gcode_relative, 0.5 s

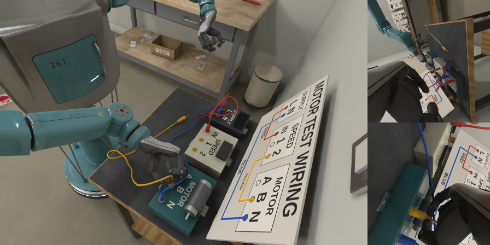R 633 -45 72, 77 -46 -45, 52 85 2, 0, tips 19 38 105, 21 54 107, 7 45 64. L 415 437 164, 87 0 -50, -1 100 -1, 12, tips 17 -28 106, 17 -66 108, 6 -44 74. Base. Camera 764 -210 579, -38 51 -77, 75 66 7

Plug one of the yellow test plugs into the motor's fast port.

T1 G91 G1 X0.0 Y0.0 Z0.0 A0.0 B0.0 C0.0 S11.3
T1 M100 (thumb) -1.2 -12.5 3.1
T1 M100 (index) -2.7 13.8 3.8
T1 M100 (middle) 0.0 -0.6 6.1
